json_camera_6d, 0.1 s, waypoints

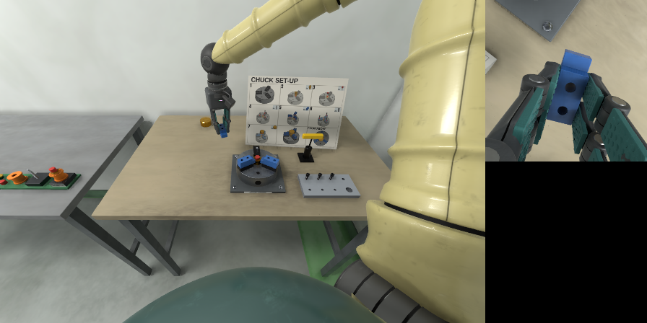R -82 -137 684, -1 72 70, -94 24 -26, 24. Base. Head -21 44. Camera 524, 0 -72 -69
{"arm": {"position": [-0.082, -0.137, 0.684], "rotation": [0.351, 0.653, -0.671, -0.936, 0.241, -0.256], "gripper": 0.024}, "base": [0.000, 0.000, 0.000], "head": [-0.363, 0.765]}

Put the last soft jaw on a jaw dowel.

{"arm": {"position": [0.009, -0.110, 0.660], "rotation": [0.079, 0.690, -0.719, -0.997, 0.057, -0.055], "gripper": 0.000}, "base": [0.000, 0.000, 0.001], "head": [-0.361, 0.765]}
